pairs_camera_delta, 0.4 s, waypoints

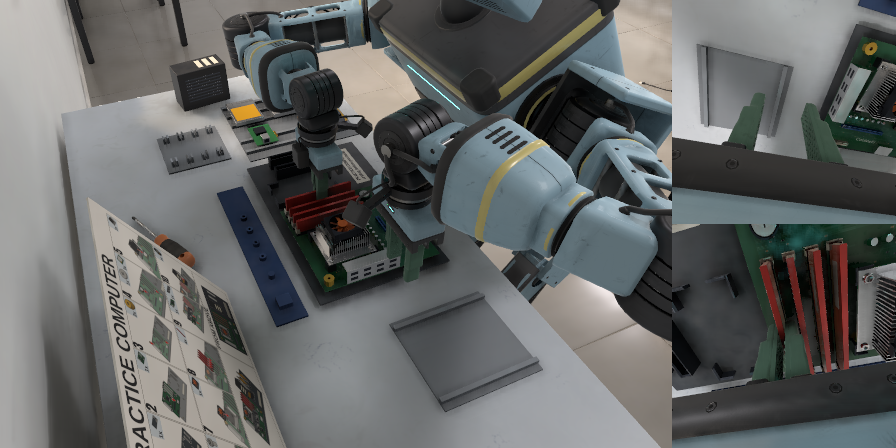R -30 -60 1077, 2 75 66, 40 60 -69, 5. L 94 52 796, 2 74 67, -40 -61 68, 39. Base. Camera 732, -2 -75 -66

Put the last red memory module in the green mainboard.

R: position x=-1 y=+6 z=+5 rotation rx=+0.3 ry=+0.0 rz=+0.0 grip=-1 | L: position x=+0 y=+0 z=+0 | base forward=+0 left=+0 turn_left=+0.0
